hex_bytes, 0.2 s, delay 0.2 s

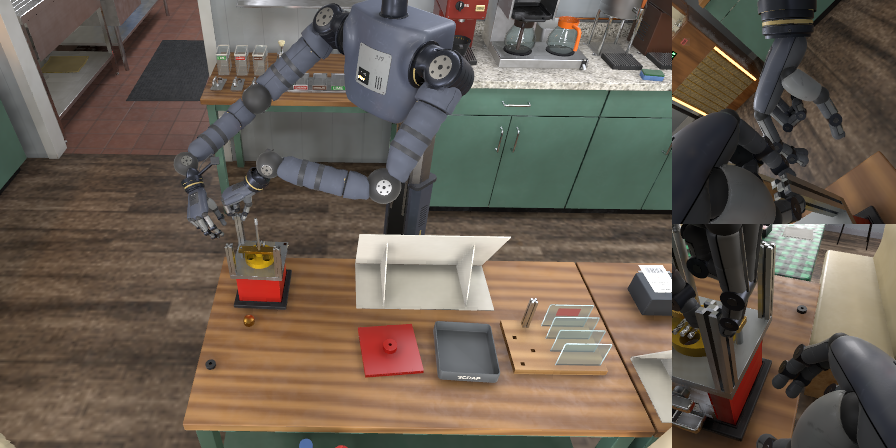R -344 1048 1199, 52 85 -7, -9 -2 -100, 41, tips 15 19 124, 24 75 125, 6 75 125, -10 40 66, -21 39 60. L -279 978 1172, -3 100 -5, 100 3 -6, 4, tips 15 -32 124, 17 -58 126, 7 -45 62, -10 -43 56, -21 -42 51. Base. Camera 2000, 1 65 76, 100 -1 0

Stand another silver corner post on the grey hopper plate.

80080080080080080092C800800800800800800800800800800800800800800800800800800800800800E287FD82D8027FB7D5807800800800800800800800800800800800800
